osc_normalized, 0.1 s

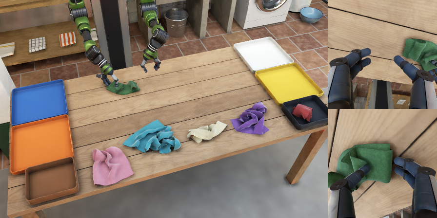R 486 -127 24, 16 13 -98, -74 -64 -21, 50, tips 0 -34 146, 12 33 147, -12 33 147. L 544 125 132, 1 0 -100, 12 -99 0, 47, tips 0 33 146, 12 -32 147, -12 -31 147. Base. Camera 1978 -249 1393, -64 20 -74, 31 95 0

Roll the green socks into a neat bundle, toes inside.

[0.012, 0.003, -0.005, -0.014, 0.007, 0.000, 0.30, 0.000, 0.034, 0.003, 0.000, -0.036, 0.004, 0.000, -0.034, 0.004, 0.000, 0.000, 0.000, 0.000, 0.000, 0.000, 0.24, 0.000, 0.000, 0.000, 0.000, 0.000, 0.000, 0.000, 0.000, 0.000, 0.000, 0.000, 0.000]
